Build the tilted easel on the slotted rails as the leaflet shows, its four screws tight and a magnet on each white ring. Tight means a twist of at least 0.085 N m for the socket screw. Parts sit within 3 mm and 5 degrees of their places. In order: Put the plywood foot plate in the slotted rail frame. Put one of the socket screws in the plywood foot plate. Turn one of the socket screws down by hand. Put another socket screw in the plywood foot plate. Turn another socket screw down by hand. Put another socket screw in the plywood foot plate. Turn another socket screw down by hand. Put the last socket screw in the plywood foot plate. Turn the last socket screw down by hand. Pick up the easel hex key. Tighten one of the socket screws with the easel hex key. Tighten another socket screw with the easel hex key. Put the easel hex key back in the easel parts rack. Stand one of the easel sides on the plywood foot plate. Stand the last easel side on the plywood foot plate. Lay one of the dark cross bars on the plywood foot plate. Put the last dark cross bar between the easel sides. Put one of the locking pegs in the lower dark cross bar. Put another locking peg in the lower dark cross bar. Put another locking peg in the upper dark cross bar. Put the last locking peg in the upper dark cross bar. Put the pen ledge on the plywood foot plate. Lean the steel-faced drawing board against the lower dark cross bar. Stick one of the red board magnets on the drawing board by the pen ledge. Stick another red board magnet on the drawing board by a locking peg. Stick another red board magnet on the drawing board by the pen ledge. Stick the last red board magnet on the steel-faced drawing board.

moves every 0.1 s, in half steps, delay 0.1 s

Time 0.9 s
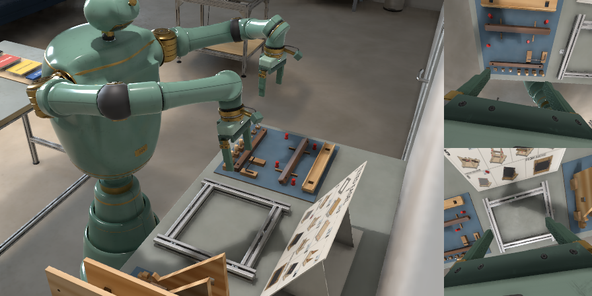C534 R518694516521597486455497411110e440636496 L546689619500600500443500418110e518657681

R564526435481482474500
R564524435481482474500
R562524436483484473500
R564526438483484473500
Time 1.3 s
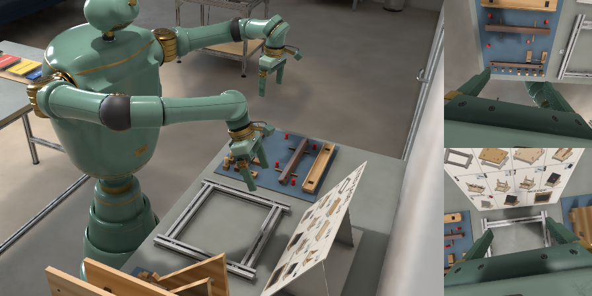C534 R532699502539589478466492406110e441642494 L546689619500600500443500418110e518657681

R552522449485486479500
R538516464488490484500
R521508482493494490500
hold
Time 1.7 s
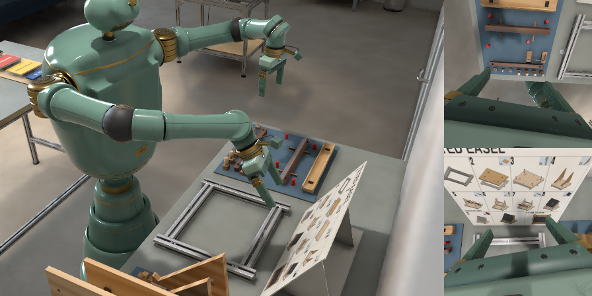C534 R542704492552581474473487405110e442650494 L546689619500600500443500418110e518657681

hold
hold
hold
B501500501
B505500505
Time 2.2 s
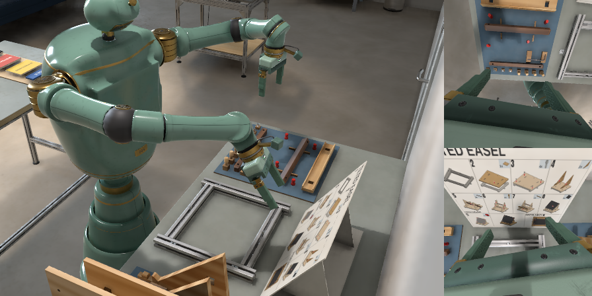C534 R543704492553580474473486405110e442650494 L546689619500600500443500418110e518657681

B510500509
B514500513
B517500516
B521500520
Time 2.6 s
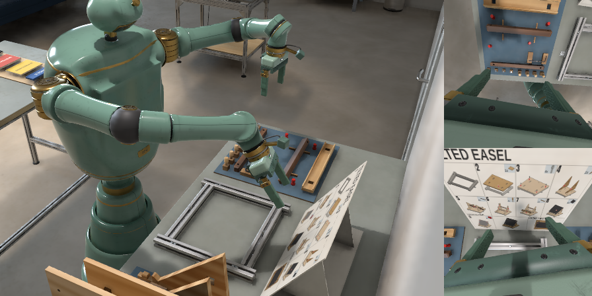C534 R547704493554580475475486404110e448650493 L548689620501600500445500417110e519657681

R500498500 B523501522
R502500499 B523501522
L501500502 B523501521
B522500520
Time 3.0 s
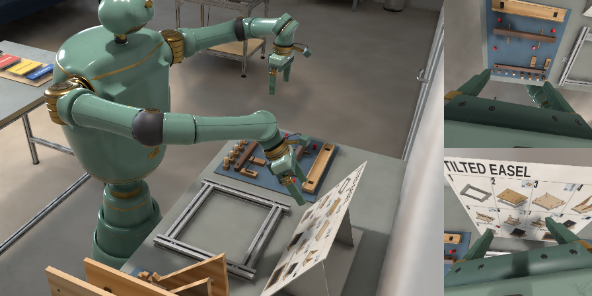C534 R562704497555580478482486403110e462650491 L555689624500600500450500413110e521657683

B519500519
B516500515
B512500511
B507500507
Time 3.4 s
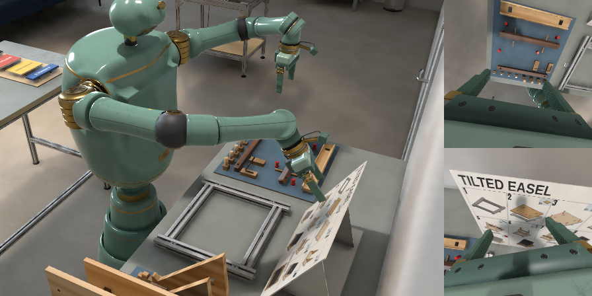C534 R575704501556580481487486402110e475650489 L561689627500600500455500411110e524657685

hold
hold
hold
hold
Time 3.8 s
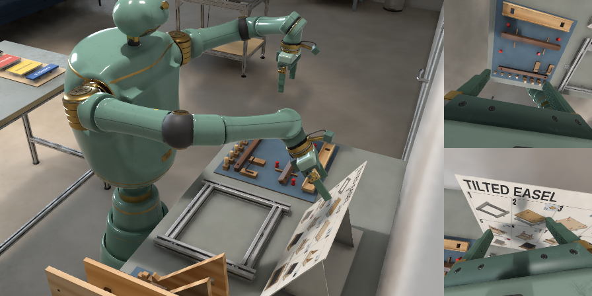C534 R577704502557580482488486402110e477650489 L561689628500600500456500410110e524657685

hold
hold
hold
R490500483500502500500
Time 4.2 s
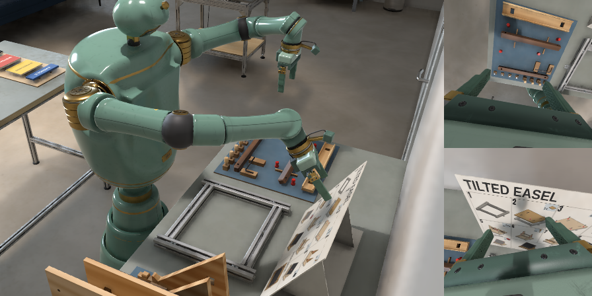C534 R577704502557580482488486402110e477650489 L562689628500600500456500410110e524657685

R481504462500504500500
R472506441500506503500
R466508433500508503500
R464506427500510503500
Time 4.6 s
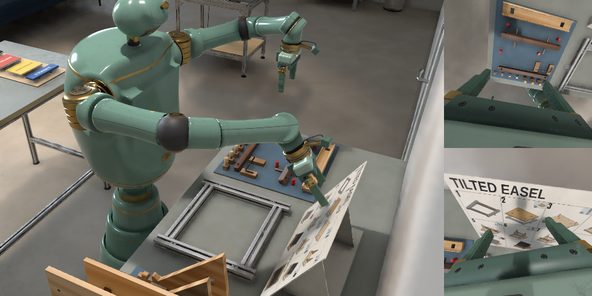C534 R574705495556581480486486402110e474650484 L562689628500600500456500410110e524657685

R464506427498510501500
R466506428500508503500
R466506428501508502500
R465506426500508503500
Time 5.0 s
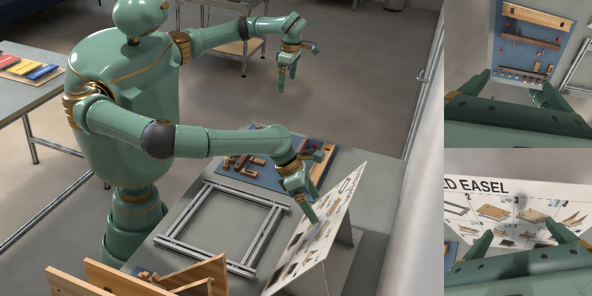C534 R566707480553581477479486403110e467650475 L562689628500600500456500410110e524657685

R464508427500508503500
R464510427500510503500
R466510431498510501500
R472506446498506501500
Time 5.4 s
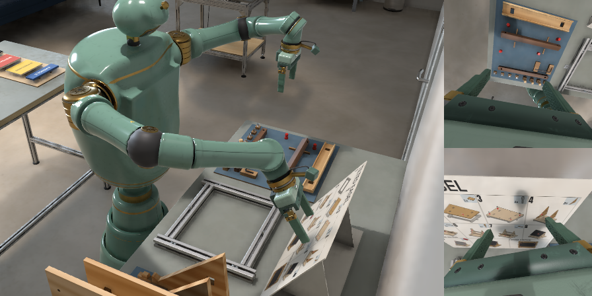C534 R559709464550582473474485405110e460650468 L562689628500600500456500410110e524657685

R480504463500504500500
R490500483
hold
hold
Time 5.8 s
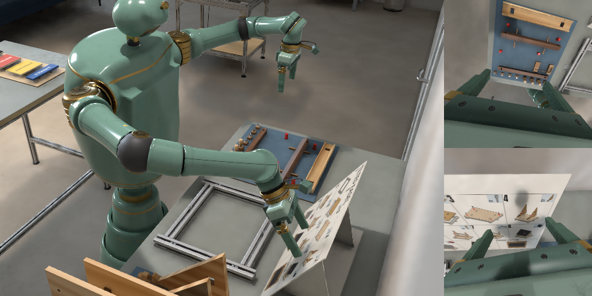C534 R554710456549582471470485406110e456651465 L561689628500600500456500410110e524657685

hold
hold
hold
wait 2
R489482508
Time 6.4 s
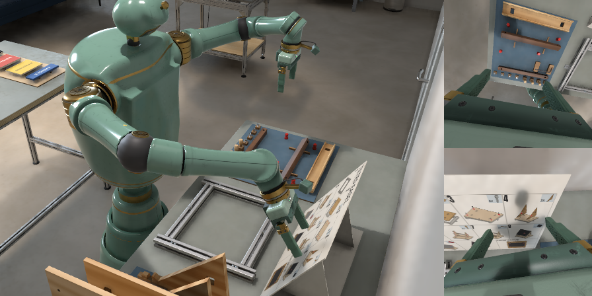C534 R554710456549582471470485406110e456651465 L562689628500600500456500410110e524657685

R479464515
R468446521
R462436526
R461430531
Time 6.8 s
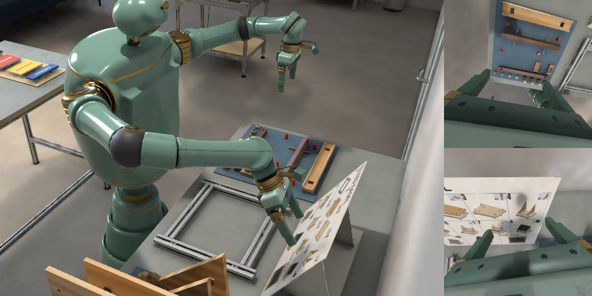C534 R550701459549582471470485406110e453646463 L562689628500600500456500410110e524657685

R461430534
R461430531
R460432530
R459432528
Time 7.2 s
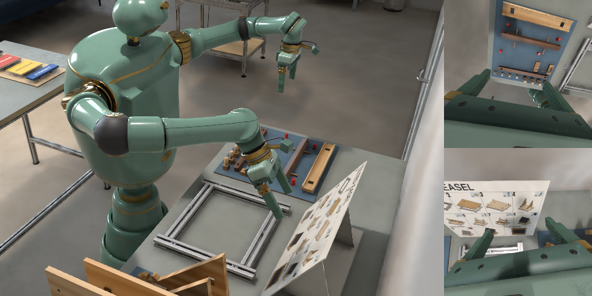C534 R542687466550582471470485406110e446637462 L562689628500600500456500410110e524657685

R460430530
R458430531
R460432530
R467446522
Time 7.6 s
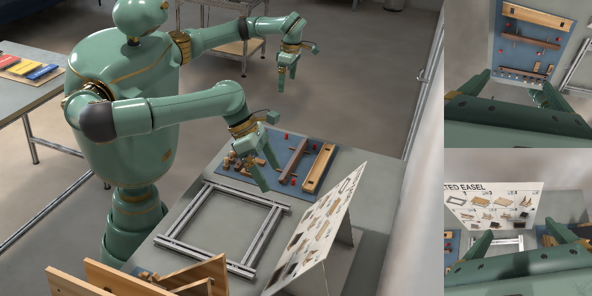C534 R533672473550582471470485406110e439629461 L562689628500600500456500410110e524657685

R478462514
R489482506
R497494502
hold
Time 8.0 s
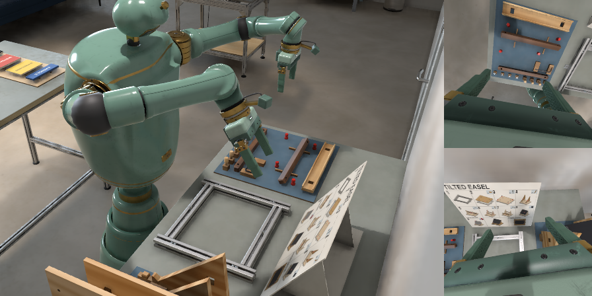C534 R529666475549582471470485406110e435625462 L562689628500600500456500410110e524657685

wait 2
R500500503503502500500
R500500510507502500500
R500502517515502496500
R501504524521504495500e495504496
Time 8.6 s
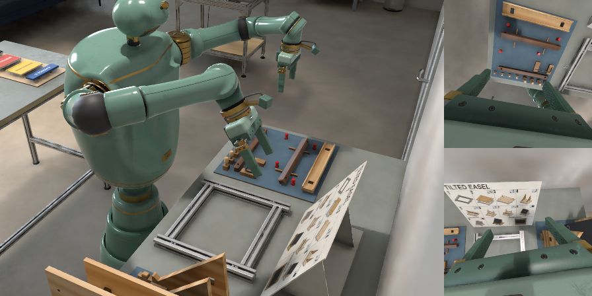C534 R529666476549583473470487406110e436625462 L562689628500600500456500410110e524657685

R503504530527506493500
R504500539532506493500e492502496
R503498545538508491500e490500497
R504494552546510491500e488502494
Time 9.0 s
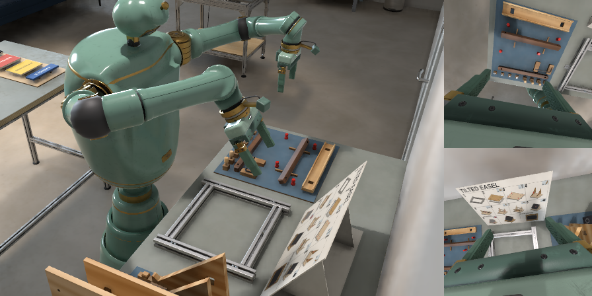C534 R530666483552584487466507406110e435626461 L562689628500600500456500410110e524658685

R501488559553514491500e488506491
R504478562561516492500e487506492
R504472566568520492500e487508492
R506460568575522494500e484510492
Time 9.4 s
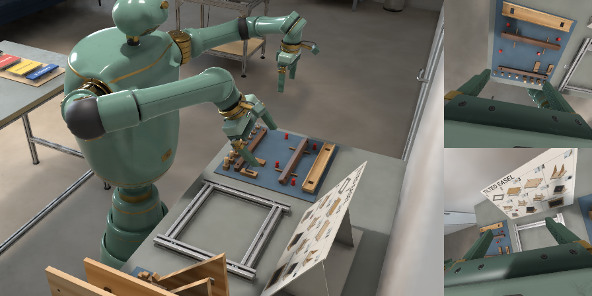C534 R531664495558581513458542419110e433626460 L561689628500600500456500410110e524657685

R504446566582524496500e483508490
R505432561589528499500e483510490
R507418550593530501500e482510489
R509410538601532505500e482512489
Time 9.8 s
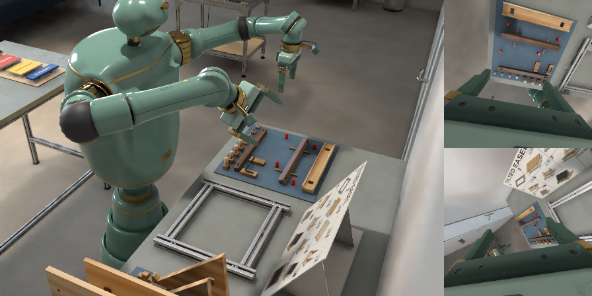C534 R533653509565562543449579465110e429628459 L562689628501600500456500410110e524657685

R511400522606534509500e480512490
R511396502611534512500e480516490
R512392479616534516500
R512394456620534518500e477514489
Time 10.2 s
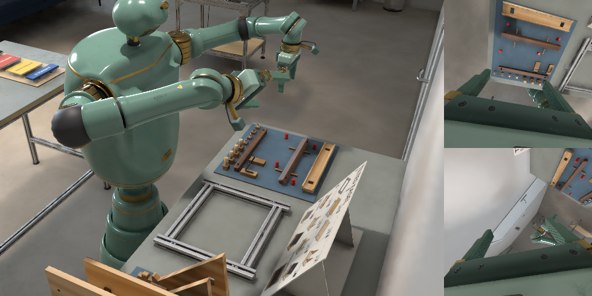C534 R535633514576525559445573540110e425630457 L561689628500600500456500410110e524658685

R511404434623534518500
R513418413627534520500
R511438394628534522500
R506462381628534522500
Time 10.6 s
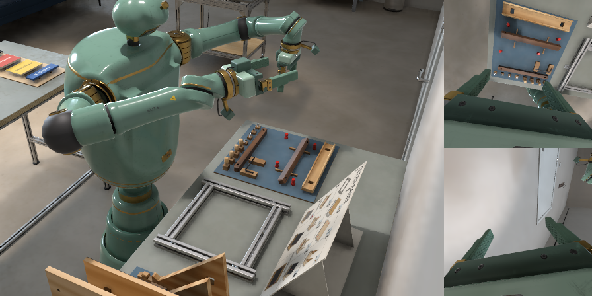C534 R538613501589488544456502590110e421632455 L561689628500600500456500410110e524657685

R499486374628534522500
R492512372625536521500
R485536372623538521500
R478560379620540521500
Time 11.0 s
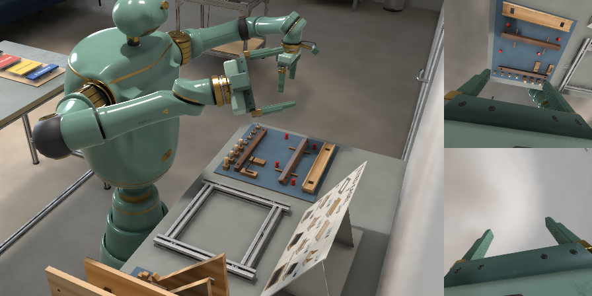C534 R538609475598481503483421559110e416634454 L561689628500600500456500410110e524657685

R469578391615542521500
R456594401611546522500
R445604416603550521500
R435608429595554524500
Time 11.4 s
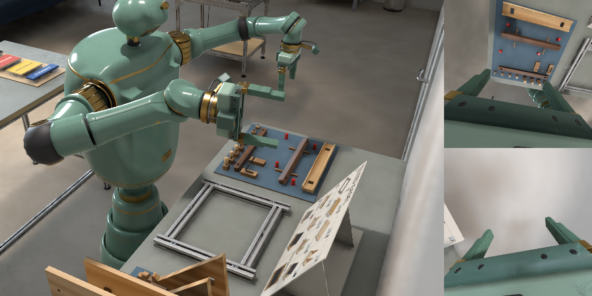C534 R532625451594509468502402480110e411637452 L562689628500600500456500410110e524657685

R424608442586556526500
R417602455576556526500e488512497
R413592467565554527500
R415580479553550528500
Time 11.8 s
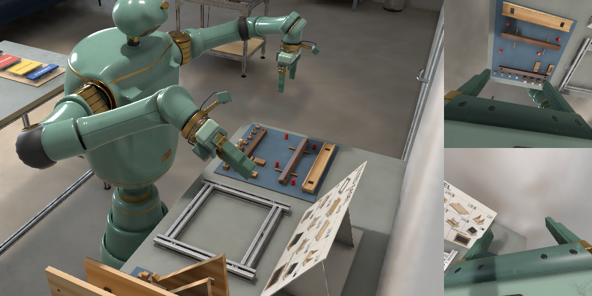C534 R516648439573549453495434425110e407640452 L562689628500600500456500410110e524657685

R416568488546546528500e494506499
R420554492539542526500
R425544496532538523500
R430534500525534524500e497506500
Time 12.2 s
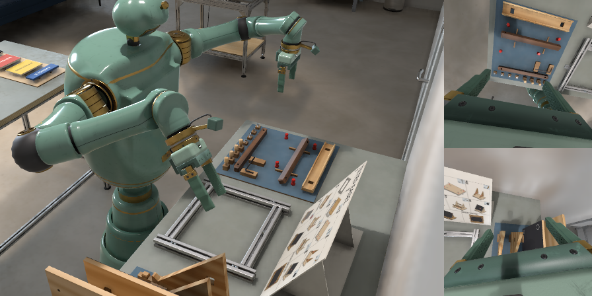C534 R499663436546576455477461411110e405642452 L562689628500600500456500410110e524658685

R437528502521528522500
R447522502517524520500
R456516501513520518500
R461512501511516514500e499504498
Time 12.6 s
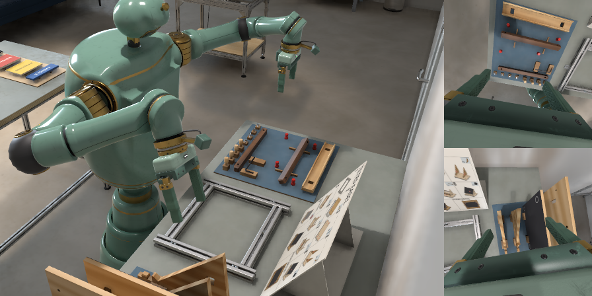C534 R486669436525588461463471412110e403642452 L562689628501600500456500410110e524658685

R468508501508512511500
R476506501506510508500
R483504500504506505500
hold
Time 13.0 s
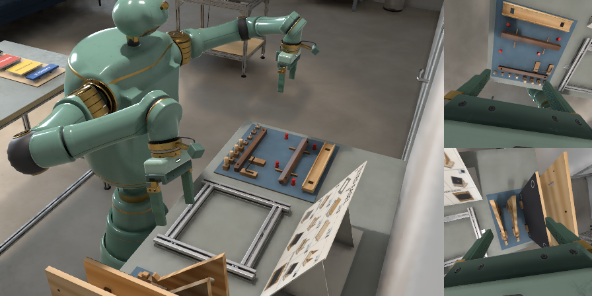C534 R479671436514592464457473414110e402643451 L561689628500600500456500410110e524658685

R497500500501502502500
hold
hold
R498498501
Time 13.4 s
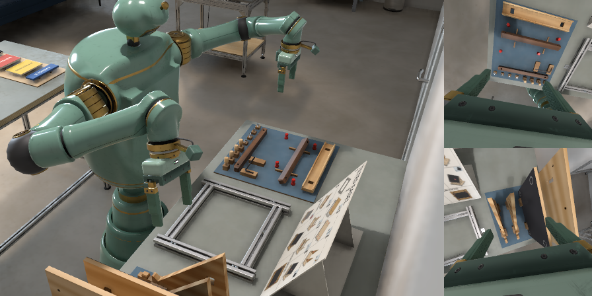C534 R478671436512593465456474414110e402643451 L561689628500600500456500410110e524658685

B500499500
B501494500
B501484501
B501473501
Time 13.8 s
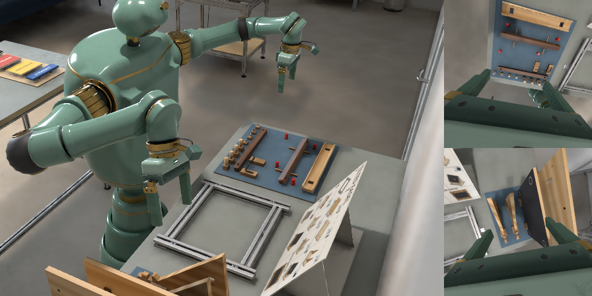C534 R477671436512593465456473414110e402643451 L561689627500600500456500410110e524658684

R497502492500500500500 B502464501
B503456502
R499500498 B503450502
B503447502
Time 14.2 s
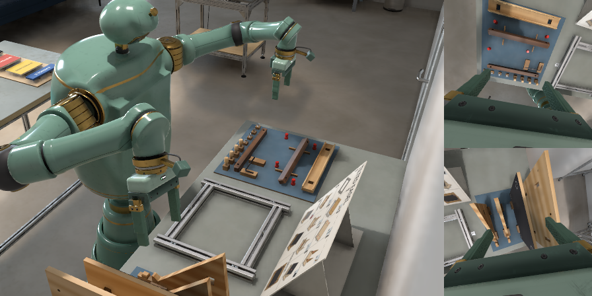C534 R472671420512593465456473414110e397643437 L554689612500600500457500410110e518658671

B503446502
B503446502
B503451502
B502457502
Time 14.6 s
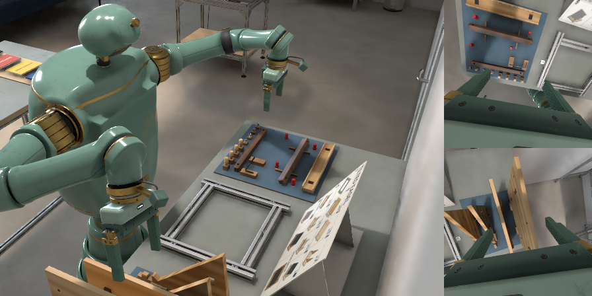C534 R464671399513593465457473414110e389643416 L545689592501600500457500410110e508658651

B502465501
B502474501
B501485501
hold
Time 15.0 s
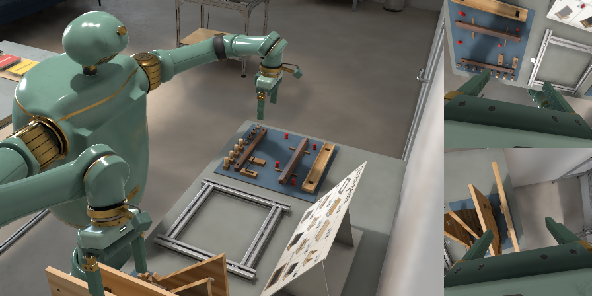C534 R459671386513593465457474414110e384643402 L540689580501600500458500409110e502658637

hold
hold
R500500500
hold
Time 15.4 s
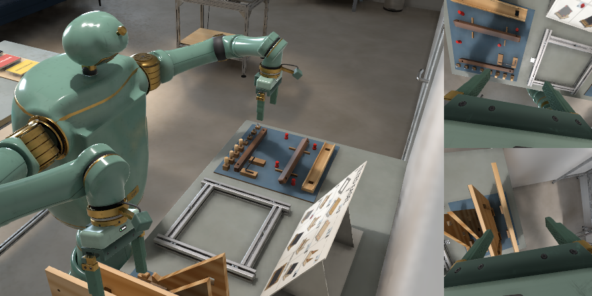C534 R459671387513593465457473414110e384643400 L540689580500600500458500409110e502658636

hold
hold
R498508504507500502460
R496518505515500506460
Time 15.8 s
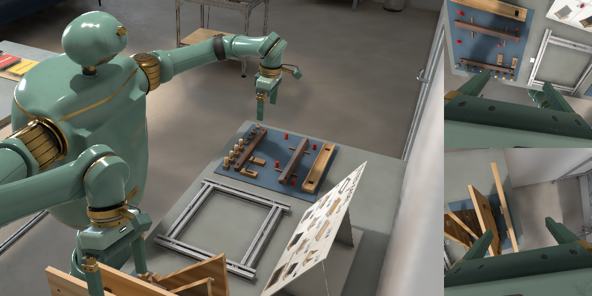C534 R459671387513593465457474414110e384643400 L540689580500600500458500409110e502658636

R495526506522500509460
R494530509527502510475
R493530510530502510500
R494532509528500511500
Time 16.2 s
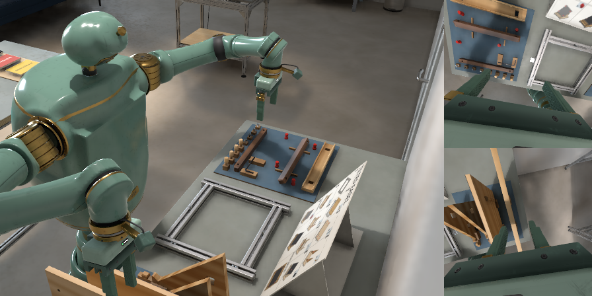C534 R459676388507598479458484411045e385643400 L540689580500600500458500409110e502658636

R496532508524500509500
R496536508520502507500
R496542505512502503500
R498550501
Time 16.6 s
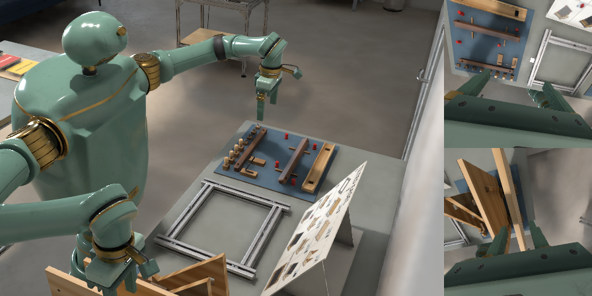C534 R458685390500600499458499409045e387644400 L540689580500600500458500409110e502658636

R498550501
R498548501
R498536501
R498524501
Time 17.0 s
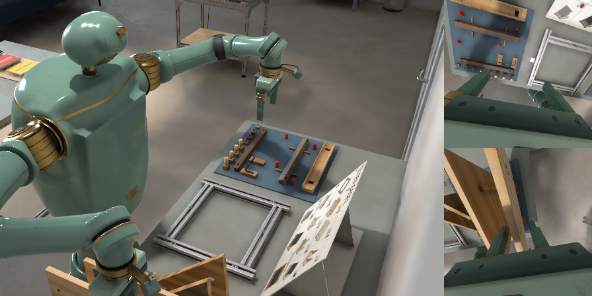C534 R457695390500600500458500409045e386649399 L540689580500600500458500409110e502658636

hold
R500502500
hold
hold
R498498501500500500460
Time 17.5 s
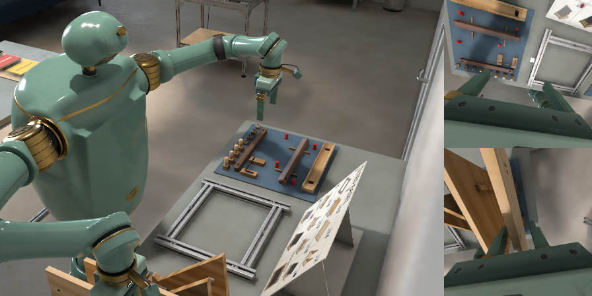C534 R457698390500600500458500409045e386650399 L540689580500600500458500409110e502658636

R498498501500500500460
R500500500500500500467
hold
hold
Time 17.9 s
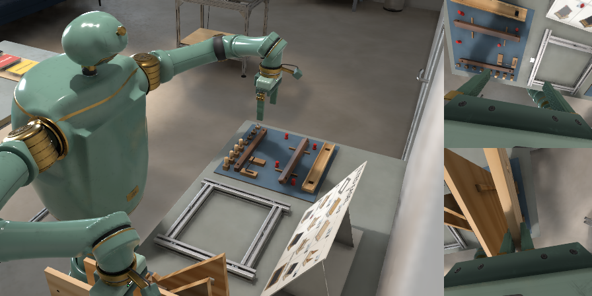C534 R457697390500600500458500409012e386650399 L540689580501600500458500409110e502658636

hold
R500486500
R500472500
R500454500
R500444500
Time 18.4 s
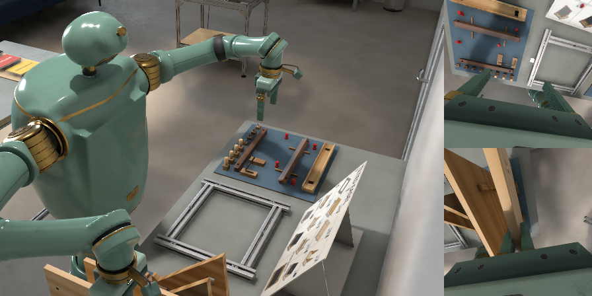C534 R458695390499600501457501410012e386649399 L540689579500600500458500409110e502658636

R500434500
R499436498
R500450500
R500466503
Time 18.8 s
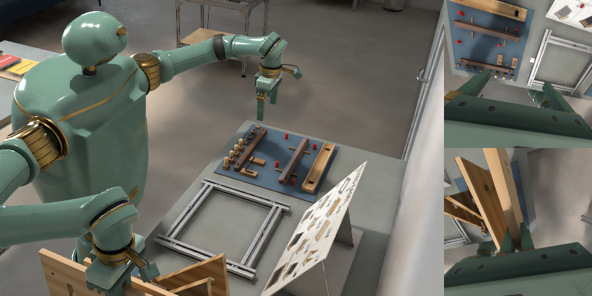C534 R457683390499600500458500409012e388645400 L540689579500600500458500409110e502658636

R500480503
hold
hold
hold
hold
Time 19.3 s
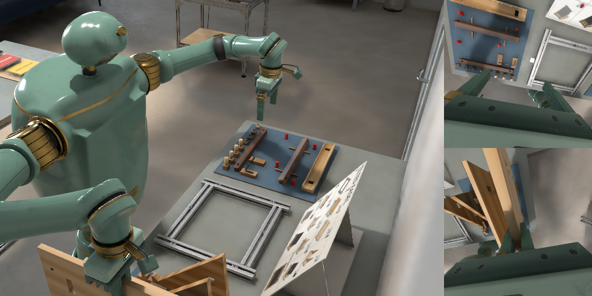C534 R458680390500600500458500409012e388643400 L540689579500600500458500409110e502658636

R499490498495498504500
R500486493489498506500
R501482492482496506500
R501480492479496505500
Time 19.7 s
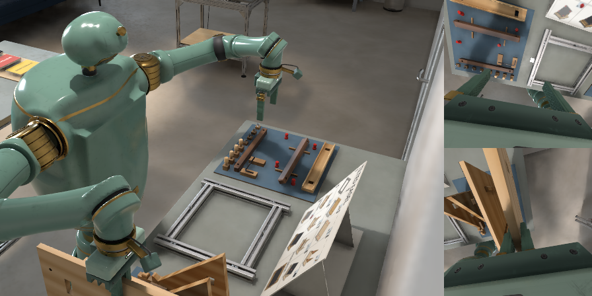C534 R458679389497600494459494409012e389642400 L540689579500600500458500409110e502658636

R501478492480496507500
R501478492480496507500
R503478490478496507500
R500478490476494508500
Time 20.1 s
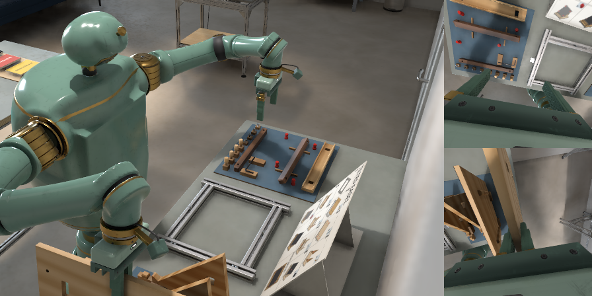C534 R458676386492597479462477410012e392640401 L540689579500600500458500409110e502658636

R501476492479494508500
R501476492478496507500
R501478492478496507500
R503478490476496508500
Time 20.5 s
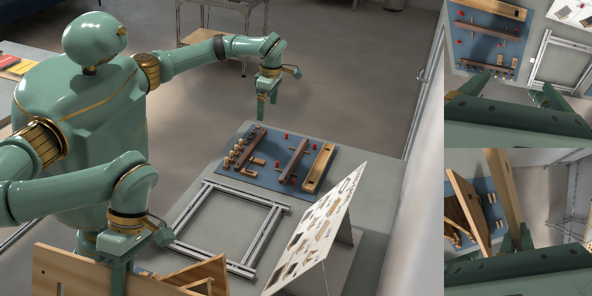C534 R459672384488592463467461414012e394637402 L540689579500600500458500409110e502658636

R502476489477496509500
R502474489474496509500
R500476490476496508500e509478508
R500476490476496508500
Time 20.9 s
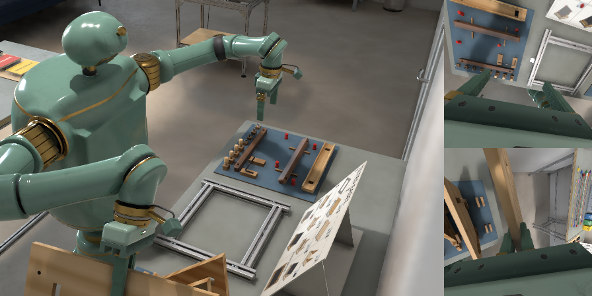C534 R459668381484584448472445421012e397634403 L540689579500600500458500409110e502658636

R501474492476496508500
R502474493474496509500
R502474493474496509500
R501474492476496511500
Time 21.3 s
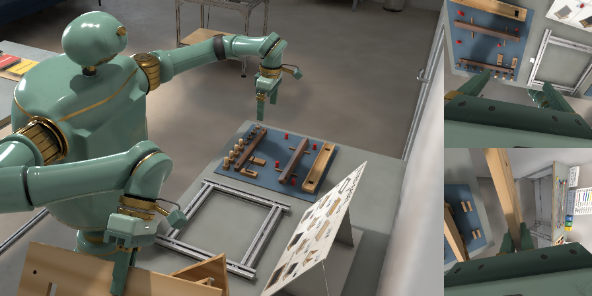C534 R460664379481573435478432430012e398631404 L540689579500600500458500409110e502658636

R502474489474494509500
R503478490473494507500
R508482497478492507500
R514486505484488505500
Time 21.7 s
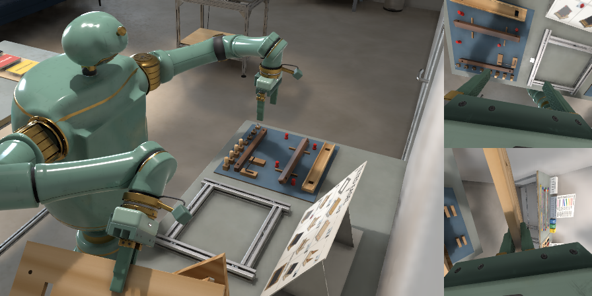C534 R460660376480560423485420442012e400629405 L540689579500600500458500409110e502658636

R518490511488482501500
R520496513491482502500
R512496509492490503500
R502496503494498502500
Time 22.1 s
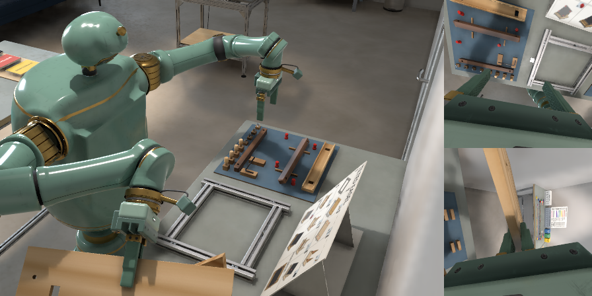C534 R464660378490557418492418444012e400632404 L540689579500600500458500409110e502658636

hold
R498494501
R498494501493500500500
hold
R506494505490494500500
